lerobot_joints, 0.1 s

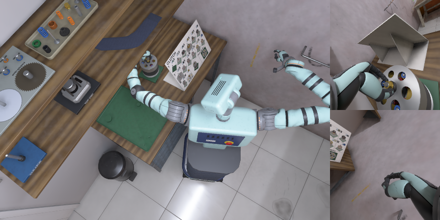R joints 44 109 -26 132 88 -59 71, 440 -316 1163, 26 2 -97, 96 9 26, 0, tips 28 65 80, 24 92 102, 4 34 54. L joints 35 63 -3 61 125 -105 -32, 500 499 981, 0 -1 -100, -59 81 0, 10, tips 12 -24 104, 13 -55 105, 6 -37 53. Torso joints 289. Base. Camera -359 153 2351, 33 12 -93, 12 -99 -8
{"right_j1.pos": 44.4, "right_j2.pos": 108.7, "right_j3.pos": -26.4, "right_j4.pos": 132.4, "right_j5.pos": 87.8, "right_j6.pos": -59.1, "right_j7.pos": 71.1, "right_grip.pos": 0, "right_thumb_x.pos": 27.5, "right_thumb_y.pos": 65.1, "right_thumb_z.pos": 79.5, "right_index_x.pos": 24.3, "right_index_y.pos": 91.8, "right_index_z.pos": 102.1, "right_middle_x.pos": 4.2, "right_middle_y.pos": 34.1, "right_middle_z.pos": 53.8, "left_j1.pos": 35.1, "left_j2.pos": 63.5, "left_j3.pos": -3.4, "left_j4.pos": 61.1, "left_j5.pos": 125.1, "left_j6.pos": -105.1, "left_j7.pos": -32.0, "left_grip.pos": 12, "left_thumb_x.pos": 11.6, "left_thumb_y.pos": -24.1, "left_thumb_z.pos": 103.8, "left_index_x.pos": 12.9, "left_index_y.pos": -55.5, "left_index_z.pos": 105.0, "left_middle_x.pos": 5.9, "left_middle_y.pos": -37.5, "left_middle_z.pos": 53.1, "t1.pos": 288.9, "forward.pos": 0.0, "left.pos": 0.0, "turn_left.pos": 0.0}

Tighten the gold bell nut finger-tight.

{"right_j1.pos": 44.4, "right_j2.pos": 108.8, "right_j3.pos": -26.4, "right_j4.pos": 132.4, "right_j5.pos": 87.8, "right_j6.pos": -59.0, "right_j7.pos": 71.1, "right_grip.pos": 0, "right_thumb_x.pos": 27.5, "right_thumb_y.pos": 65.1, "right_thumb_z.pos": 79.4, "right_index_x.pos": 23.8, "right_index_y.pos": 91.4, "right_index_z.pos": 101.8, "right_middle_x.pos": 4.2, "right_middle_y.pos": 34.1, "right_middle_z.pos": 53.7, "left_j1.pos": 34.0, "left_j2.pos": 63.8, "left_j3.pos": -3.0, "left_j4.pos": 62.6, "left_j5.pos": 124.2, "left_j6.pos": -103.3, "left_j7.pos": -30.4, "left_grip.pos": 15, "left_thumb_x.pos": 11.7, "left_thumb_y.pos": -22.4, "left_thumb_z.pos": 103.8, "left_index_x.pos": 12.9, "left_index_y.pos": -57.1, "left_index_z.pos": 105.0, "left_middle_x.pos": 5.9, "left_middle_y.pos": -37.5, "left_middle_z.pos": 55.1, "t1.pos": 288.9, "forward.pos": -0.1, "left.pos": 0.0, "turn_left.pos": 0.0}
